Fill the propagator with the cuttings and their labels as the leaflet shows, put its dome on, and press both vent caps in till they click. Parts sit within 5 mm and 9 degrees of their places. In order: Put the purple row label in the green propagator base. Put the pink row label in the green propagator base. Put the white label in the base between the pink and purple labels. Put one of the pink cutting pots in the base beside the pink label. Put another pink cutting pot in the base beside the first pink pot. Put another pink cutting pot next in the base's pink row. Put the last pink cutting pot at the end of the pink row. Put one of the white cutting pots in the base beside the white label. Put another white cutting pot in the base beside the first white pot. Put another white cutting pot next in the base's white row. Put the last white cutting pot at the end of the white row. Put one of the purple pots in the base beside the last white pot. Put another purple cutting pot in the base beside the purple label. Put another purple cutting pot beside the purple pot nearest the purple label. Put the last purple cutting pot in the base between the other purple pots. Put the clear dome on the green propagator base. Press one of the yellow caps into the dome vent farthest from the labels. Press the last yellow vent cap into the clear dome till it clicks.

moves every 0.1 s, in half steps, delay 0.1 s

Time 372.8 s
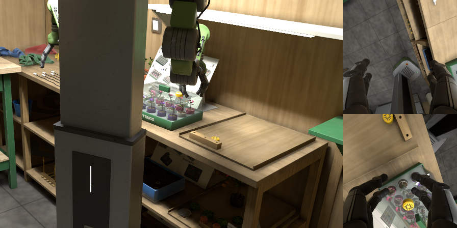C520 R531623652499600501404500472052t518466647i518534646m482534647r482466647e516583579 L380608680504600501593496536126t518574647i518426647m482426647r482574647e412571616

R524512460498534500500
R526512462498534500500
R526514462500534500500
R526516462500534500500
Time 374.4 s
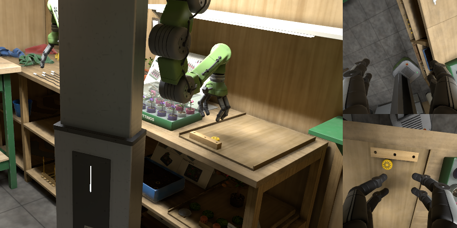C520 R553637623500600501424500565053t518465647i518534646m482534647r482466647e509593561 L380608680504600501593496536126t518574647i518426647m482426647r482574647e412571616

R524524468500520500500
R520528474500510500500
R516534476
R512532482
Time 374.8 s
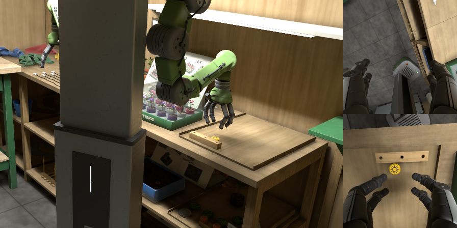C520 R558643617500600500433500574053t518465647i518534646m482534647r482466647e507595559 L380608680504600501593496536126t518574647i518426647m482426647r482574647e412571616

R506530488500500498500
R504522492
R502518492
hold
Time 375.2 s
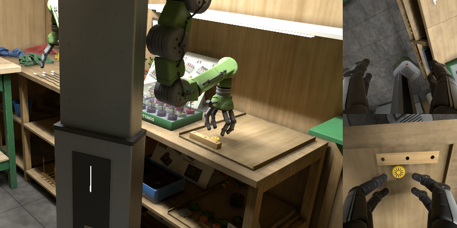C520 R559649615500600500433500574053t518465647i518534646m482534647r482466647e506596559 L380608680504600501593496536126t518574647i518426647m482426647r482574647e412571616

hold
hold
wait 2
R500496500
hold
